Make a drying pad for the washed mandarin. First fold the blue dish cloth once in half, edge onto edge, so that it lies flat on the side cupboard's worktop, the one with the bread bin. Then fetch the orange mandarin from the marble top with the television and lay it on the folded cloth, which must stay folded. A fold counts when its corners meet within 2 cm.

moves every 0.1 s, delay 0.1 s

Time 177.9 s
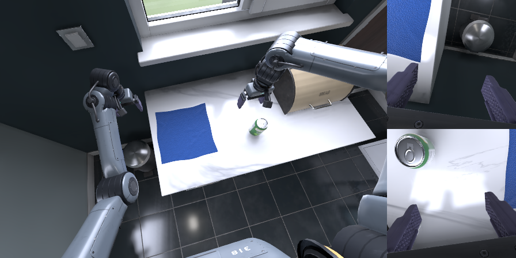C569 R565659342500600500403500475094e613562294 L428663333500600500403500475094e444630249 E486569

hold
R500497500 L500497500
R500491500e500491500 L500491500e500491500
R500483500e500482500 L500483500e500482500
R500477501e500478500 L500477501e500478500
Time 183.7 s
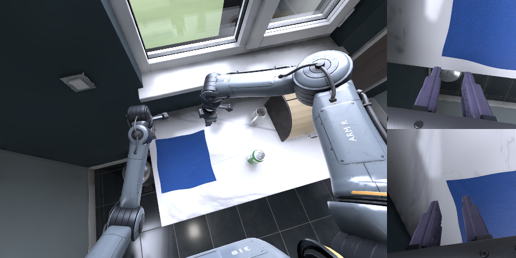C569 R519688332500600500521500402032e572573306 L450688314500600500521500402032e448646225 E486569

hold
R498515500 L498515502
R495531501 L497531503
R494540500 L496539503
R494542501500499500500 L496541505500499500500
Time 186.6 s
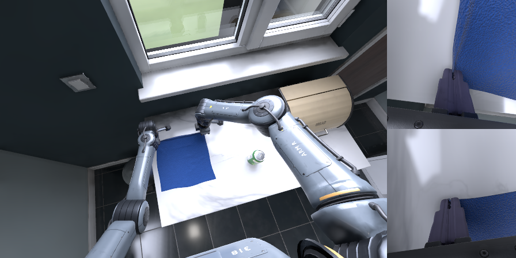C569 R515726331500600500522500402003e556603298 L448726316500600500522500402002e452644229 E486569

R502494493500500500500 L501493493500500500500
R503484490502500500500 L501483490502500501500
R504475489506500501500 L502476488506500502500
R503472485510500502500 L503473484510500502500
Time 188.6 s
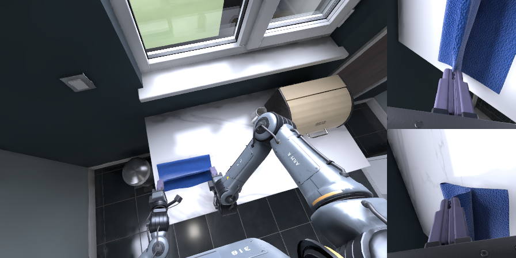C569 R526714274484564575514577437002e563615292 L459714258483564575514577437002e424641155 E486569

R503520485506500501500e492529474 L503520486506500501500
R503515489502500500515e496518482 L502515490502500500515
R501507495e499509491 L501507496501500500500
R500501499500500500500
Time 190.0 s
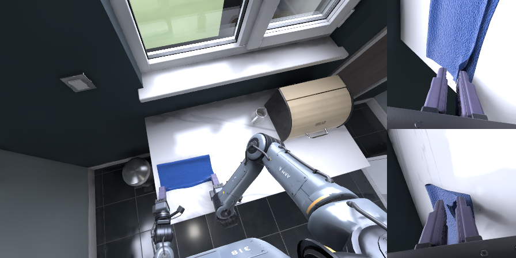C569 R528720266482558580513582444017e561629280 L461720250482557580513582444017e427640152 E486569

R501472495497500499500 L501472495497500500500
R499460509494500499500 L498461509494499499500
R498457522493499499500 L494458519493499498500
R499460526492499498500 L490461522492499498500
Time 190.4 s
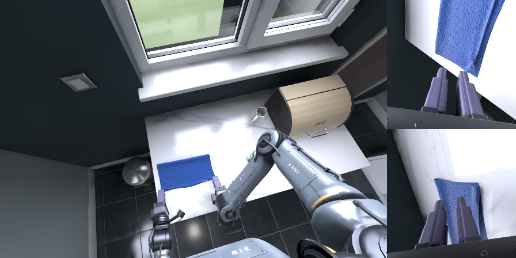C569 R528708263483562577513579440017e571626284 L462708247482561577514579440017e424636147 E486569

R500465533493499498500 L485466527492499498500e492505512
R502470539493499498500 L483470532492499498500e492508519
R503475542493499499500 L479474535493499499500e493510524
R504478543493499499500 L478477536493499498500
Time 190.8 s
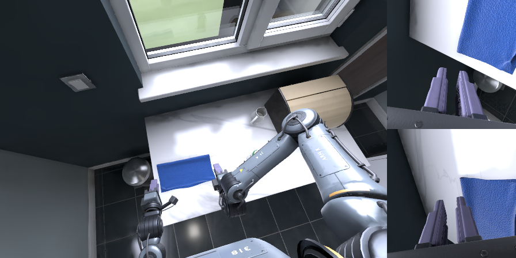C569 R529691280484572568517570430017e588604296 L454691261484572567517569430017e420639154 E486569

R503479543492499498500 L478479536492499498500
R504479542492500498500e514442513 L478479534492499498500
R504481538493500498500e528459501 L481481531493500498500
R503485529494499498500e531479494 L485485524495500499500
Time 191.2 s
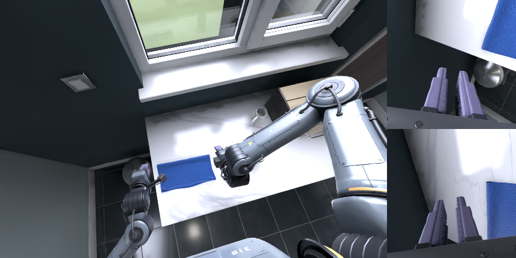C569 R530683296485578560519562424017e591584302 L446683275485579560520562424017e418642164 E486569

R501491517e520493494 L491492513497499500500
Re508499498
R500501499
hold
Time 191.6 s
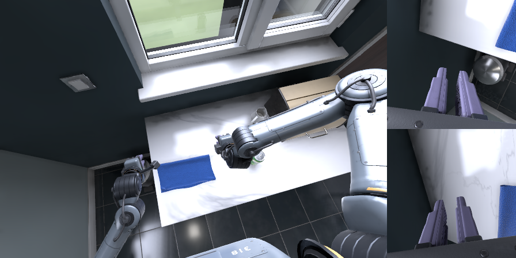C569 R531678305486582556521557421017e600579300 L441679281485582555521557421017e420645170 E486569

L501502499499500500503
L506509492495501499500
L512518484490501497506
L517526478486501496500
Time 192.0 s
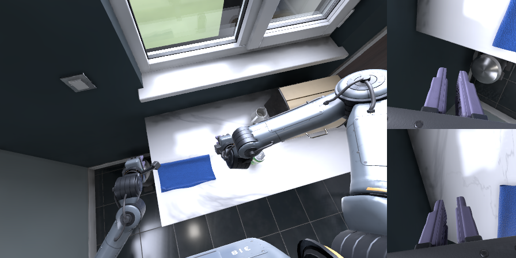C569 R531679305486582556521558421017e600579300 L442680280486584553521555419017e420645169 E486569

L520530475483501496509
L521531473482501496500
L521530473483501496503
L522530472483501496500
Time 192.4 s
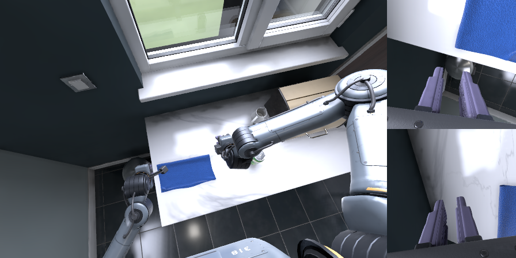C569 R531679305486582556521558421017e600579300 L451693269492595531522532408026e427647169 E486569

L521530473482501496503
L518526476484501496500
L515520481488500497500
L509511488493500498500
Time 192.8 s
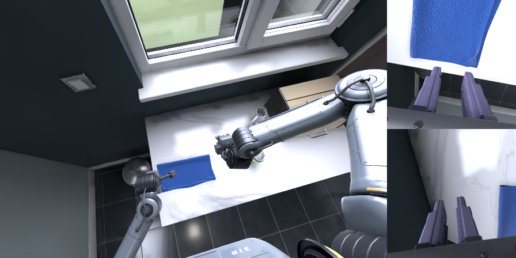C569 R531679305486582556521558421017e600579300 L460706258498600506522506403032e436649170 E486569

hold
L500500500
hold
L498499502
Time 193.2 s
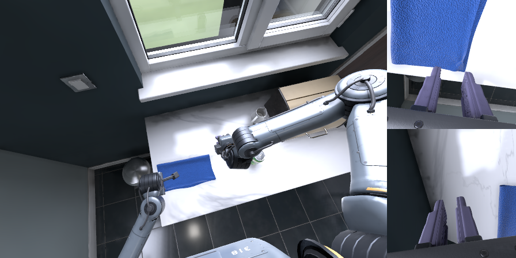C569 R531679305486582556521558421017e600579300 L462709255500600500522500402032e438650170 E486569

L493491508505500501500
L487482516511499503500
L482476522514499504500
L480472527516499504500
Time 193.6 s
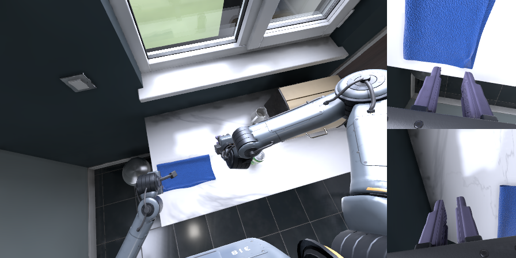C569 R531679305486582556521558421017e600579300 L459705258498600508522508403032e435649170 E486569

L480470528518499504500
L479469527518499504500
L479469527518499504500
L480470527517499504500e482495500
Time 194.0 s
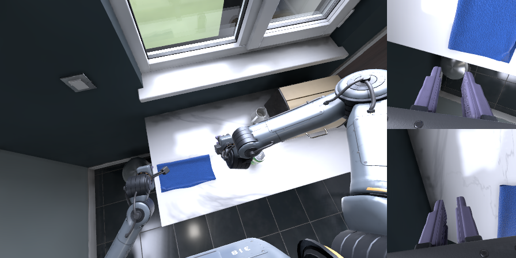C569 R531679305486582556521558421017e600579300 L450692270492594533522534409032e426647169 E486569

L482473523515499504500e484496500
L484477519513500503500e492496499
L492488511507500502500e498498498
Le499499500
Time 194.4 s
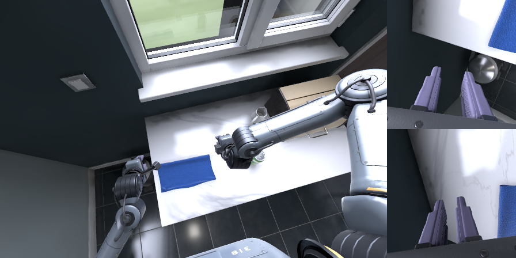C569 R531678305486582556521558421017e600579300 L442679281486583555521556420032e421645169 E486569

L500500501501500500500
hold
L500500499
E498499
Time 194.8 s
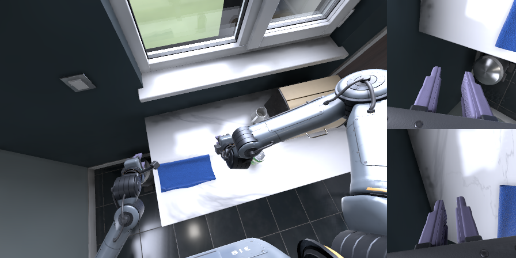C569 R531679305486582556521558421017e600579300 L441679281486582556521557421032e421645168 E486569

E485496
E459488
E427479
E396470
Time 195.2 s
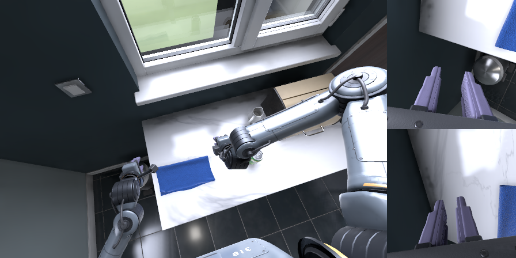C568 R526679306482582555526558422017e596580306 L438679277482582555526557422032e425645163 E482568

E371463
E356458
E352457
E360459
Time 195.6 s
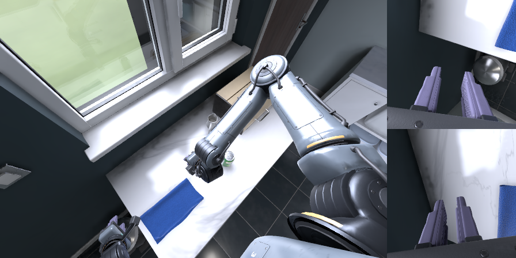C559 R488681307458582539561558445017e548582341 L426681238458582539561557445032e471648133 E452559

E378465
E405473
E440482
hold
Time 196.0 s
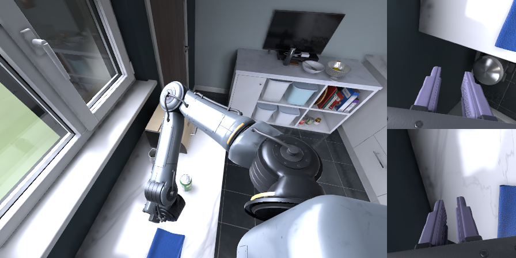C550 R450684286443582510581558486017e483585347 L434684195444582510581557486032e529651130 E420550

hold
hold
hold
hold
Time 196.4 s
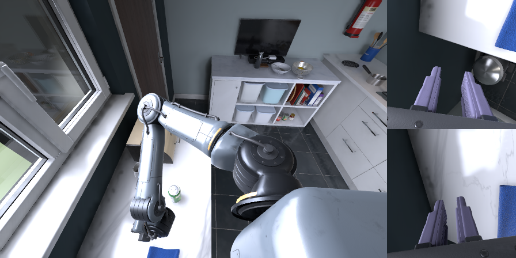C548 R445685280443582504582558495017e471586344 L438685188443582504582557494032e539651133 E414548

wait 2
E509501
E529503
E559506
E590509
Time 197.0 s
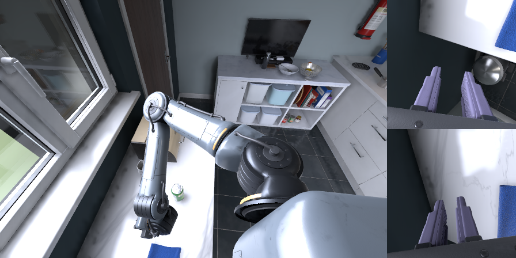C549 R448685284443582508581558489017e479586346 L436685192443582508581557489032e532651130 E418548

E617511
E638513
E651514
E656514
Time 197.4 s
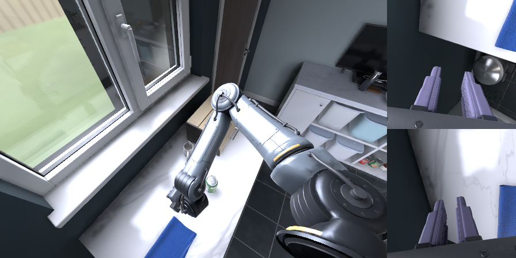C551 R482684304455582535565558450017e540585342 L426684230455582535565557450032e479650129 E448551

E652514
E639513
E617511
E589508
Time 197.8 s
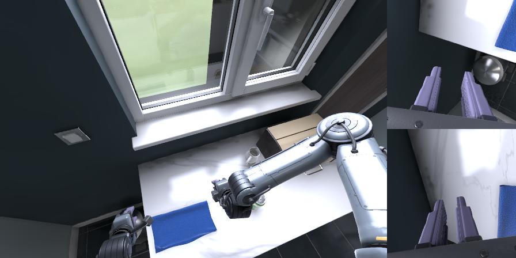C555 R531683301485582556521558421017e600583296 L441683277486582556521557421032e421649164 E485555

E556505
hold
hold
hold
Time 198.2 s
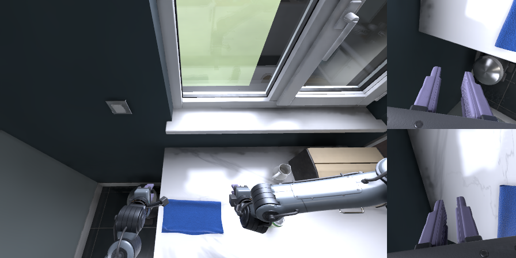C556 R547682292500582558501558418017e613583270 L454682291500582557501557418032e407649186 E500556

hold
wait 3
B499499499
B499495498
B499490496
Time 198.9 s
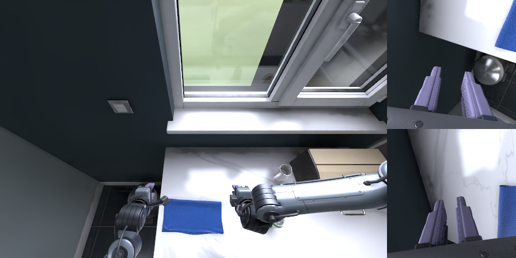C556 R547682292500582558500558418017e613583270 L455682291500582557500557418032e407649187 E500556

B499485494
B498481491
B498477489
B497473488
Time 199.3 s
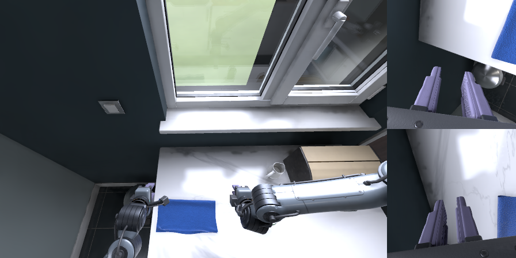C556 R547682292500582558500558418017e611583270 L455682291500582557500557418032e406649187 E500556

B497468486
B496464484
B496460482
B495456481
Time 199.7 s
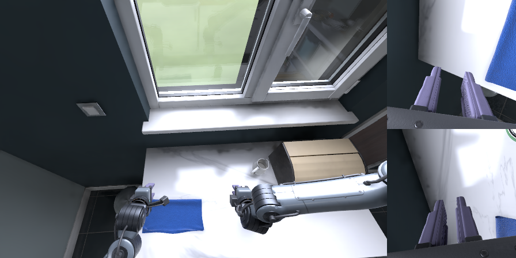C556 R547682292500582558500558418017e613583270 L455682291500582557500557418032e407649187 E500556

B495453479
B494450477
B494447476
B494443475
